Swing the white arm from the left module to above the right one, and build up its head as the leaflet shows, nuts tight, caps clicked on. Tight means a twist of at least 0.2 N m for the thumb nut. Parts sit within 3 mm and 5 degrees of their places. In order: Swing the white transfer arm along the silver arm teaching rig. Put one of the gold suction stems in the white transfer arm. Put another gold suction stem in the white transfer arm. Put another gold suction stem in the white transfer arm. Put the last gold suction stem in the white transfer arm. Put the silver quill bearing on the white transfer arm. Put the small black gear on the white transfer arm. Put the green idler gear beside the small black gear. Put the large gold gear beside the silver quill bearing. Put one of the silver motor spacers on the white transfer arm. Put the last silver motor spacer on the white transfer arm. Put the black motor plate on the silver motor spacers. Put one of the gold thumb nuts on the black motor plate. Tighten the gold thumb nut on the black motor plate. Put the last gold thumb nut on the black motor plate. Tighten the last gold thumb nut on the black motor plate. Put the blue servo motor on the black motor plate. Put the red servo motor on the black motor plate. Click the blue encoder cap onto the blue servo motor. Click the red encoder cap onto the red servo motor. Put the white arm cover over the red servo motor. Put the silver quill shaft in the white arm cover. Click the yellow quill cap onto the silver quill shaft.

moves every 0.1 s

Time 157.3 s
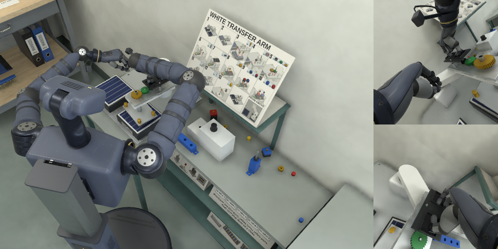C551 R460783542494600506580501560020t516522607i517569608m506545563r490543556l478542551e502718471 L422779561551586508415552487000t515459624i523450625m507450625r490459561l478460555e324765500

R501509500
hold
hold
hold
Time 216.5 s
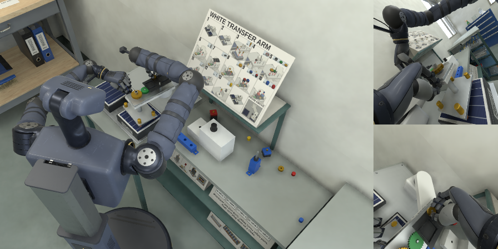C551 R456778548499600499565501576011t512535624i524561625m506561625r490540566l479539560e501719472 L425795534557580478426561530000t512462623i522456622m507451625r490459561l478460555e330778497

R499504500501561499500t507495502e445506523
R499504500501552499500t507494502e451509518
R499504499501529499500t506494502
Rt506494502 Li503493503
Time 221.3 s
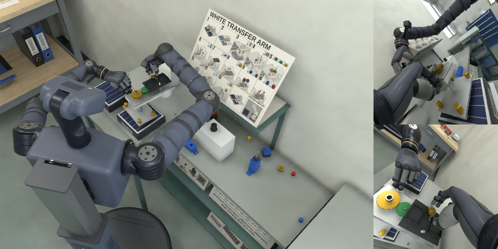C551 R456778548500600500432501573030t514524624i524569625m507569625r490540564l479538557e517739466 L425795535557579478426561530000t512462624i523455623m507451625r490459561l478460555e330778497

R500505499500459501500i499500500r500500502
R500504499501475500500t501500500l500500502
R501503499501491500500t501505500i500495500m500495500r500500501l500501502
Ri500495500
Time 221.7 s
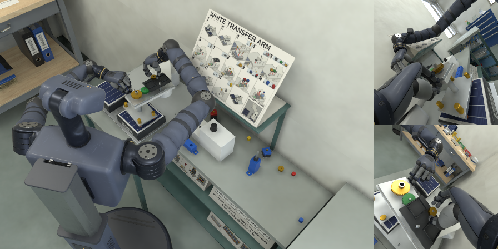C551 R456779548500600500413500549026t515526624i524566625m507567626r490540566l479539559e513743469 L425795535557579478426561530000t513462624i523455623m507451625r490459561l478460555e330778497

Rt500499500i500495500m500494500
Rt500498500i500495500m500494500
Ri500495500m500497500
Rt501509498i499496499m499496498l500500499
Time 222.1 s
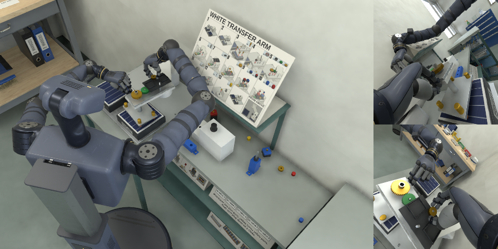C551 R455779548500600500413500550023t515524624i524562626m507562626r490540566l479539560e513743469 L425795535557579478426561530000t513462624i523455623m507451625r490459561l478460555e330778497

Rt502524493i498491496m499490495r500500497l500500498
Rt504535486i497484493m499484491l501500497
R501501499500504500500t504536485i497482492m499483491r500500497
R501503499500519500500i497481493r500500497l501501497
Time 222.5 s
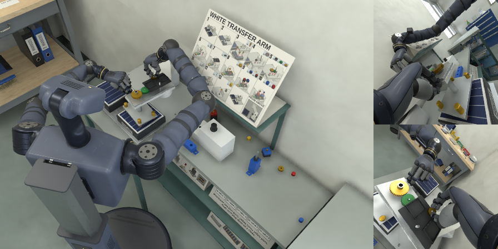C551 R456779548500600500416500554009t513535622i523557623m506560624r491540563l479539557e513743468 L425795535557579478426561530000t512462624i523455623m507451625r490459561l478460555e330778497

R501509498499535500500i498487495e515491487
R502509499500542500500t507529487r500500497l500500498e513485490
R503509499499543499500r499500497l500500498
R504509500499544500500l500500498
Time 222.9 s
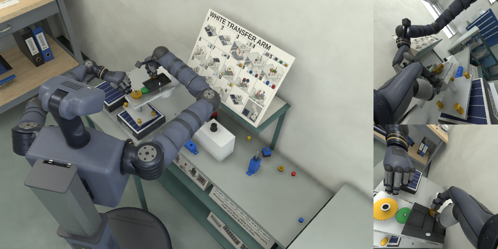C551 R455779548500600501461499592006t504536621i523554623m506561624r490540559l479540554e518737465 L424795534557579478426561530000t512462624i522455623m507451625r490459561l478460555e330778497

R504509500499540500500r500501498l500501498
R505508499500525500500
R505508499499510499500
Rt517526489r499501499l500501499
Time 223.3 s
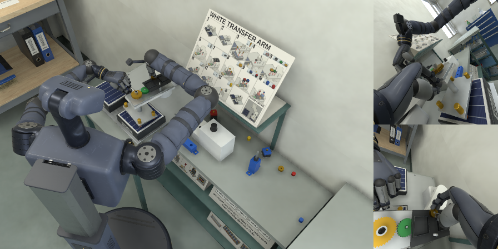C551 R454779548500600501488499599004t501537620i523553622m506561624r490541558l479541552e516734466 L424795534557579478426561530000t513462624i523455623m507451625r490459561l478460555e330778497

hold
R506507499499501500500 L502499500
R506503499499496500500r500501499l500500499 L496495509499499501500
R506500499498492500500t517525489i498492496m499484493 L491490519500497501500
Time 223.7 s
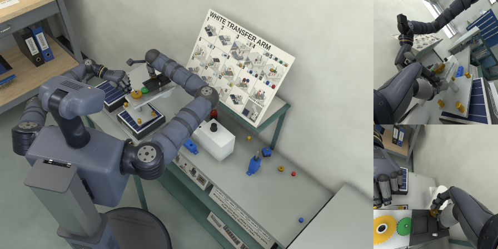C551 R454779548500600501483499599005t502537620i523554623m506561624r490542556l478542551e516734466 L423794537557580478426561529000t513461623i524450625m507450625r490459561l478460555e330777497

R505499499499494500500t514516495i499498499m499490496r500500502l500499501 L491486525501491502500
Rt510498501i501509502m500502500r500499504l500499504 L495484526501486503500i500501500
Rt509487503i501516502m500509501r500498508l501497506 L499482525501483504500
R503498498t508485503i500516502m500510501l501498506 L502482524501481504500i499501500
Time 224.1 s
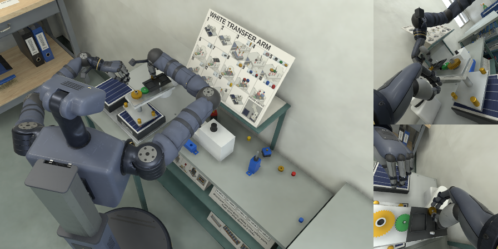C551 R456778548500600501480499598020t511531623i524565625m506567625r490540562l478539556e517734465 L422787548556582491419557513000t513461623i524450625m507450625r490459561l478460555e328773498

R503488495t505487502i500512501r500500504e502489497 L501483525501480504500t500497500
R505477487t503495501i500503500r500500502e507484492 L501484524500481503500i499501500
R513481471500501499500t502498500m500501500r500500502l500500501 L501484521500483503500
R522493457500502500500i500499500 L502486517500486503500
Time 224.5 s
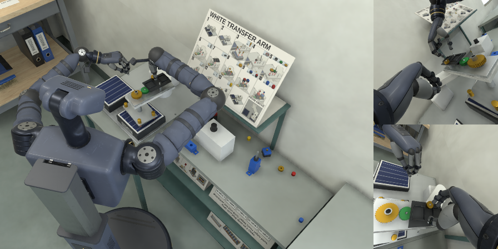C551 R460772539501600501481499598035t515522624i524572625m506572625r490540566l478539559e521730461 L422780559552585505415552491000t514460624i523451625m507450625r490459561l478460555e325768499

R528504452 L502492510501492501500
R529510452499502500500 L502498503501497500500
R529516455 Le498497500
R529520457499501500500 Lt499497499
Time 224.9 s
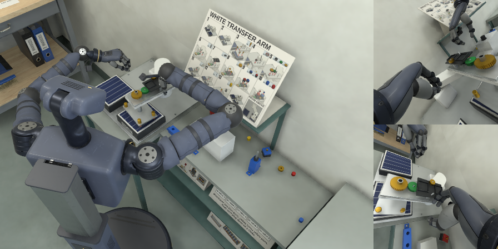C551 R472776519500600501483499599035t515522624i524572625m506572625r490540566l478539559e535733444 L422779561551586508415552487000t514460624i523451625m507450625r490459561l478460555e325765500

R532524460
R535526464
R537527468 L501499500i500501499
R538525469
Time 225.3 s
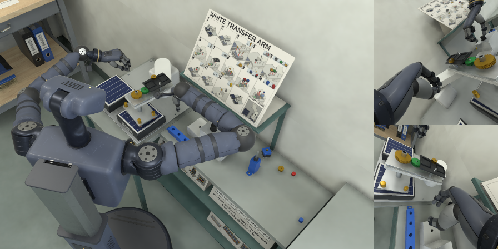C551 R487787504500600500484500599035t515522624i524572625m506572625r490540566l478539559e545739422 L423779561551585508416552487000t513460624i523451625m507450625r490459561l478460555e324765500

R541520469
R543515468
R544510467500501500500
R544507467500503500500
